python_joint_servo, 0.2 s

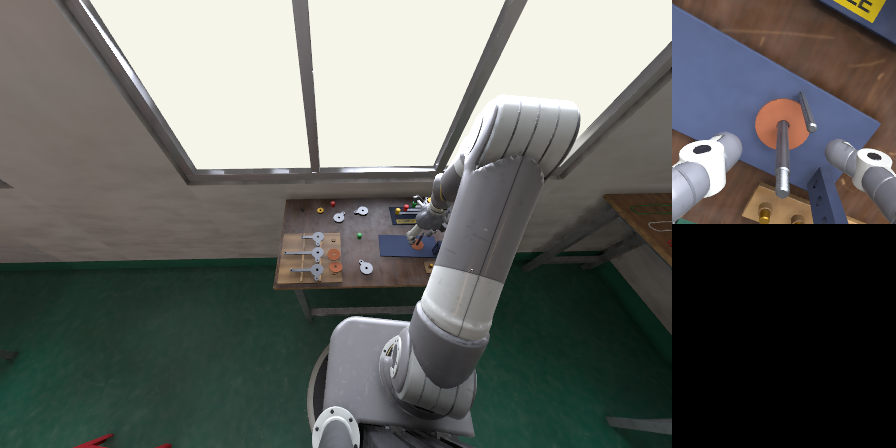R joints 11 35 -5 112 -4 38 30, 543 -132 831, 0 0 -100, 51 -86 1, 62, tips 0 -44 176, 30 124 157, 0 41 178, -30 119 162. Torso joints 736. Base. Camera 13 164 1596, 59 6 -81, 10 -100 0
arm.servo_j([0.185, 0.608, -0.096, 1.963, -0.074, 0.660, 0.527])
arm.gripper.move(0.062)
arm.move_thumb(0.000, -0.044, 0.176)
arm.move_index(0.030, 0.124, 0.157)
arm.move_middle(0.000, 0.041, 0.178)
arm.move_ring(-0.030, 0.119, 0.162)
torso.move(0.736)
base.move(0.000, 0.000, 0.000)

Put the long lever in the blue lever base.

arm.servo_j([0.174, 0.546, -0.108, 1.960, -0.104, 0.741, 0.512])
arm.move_ring(-0.030, 0.122, 0.159)
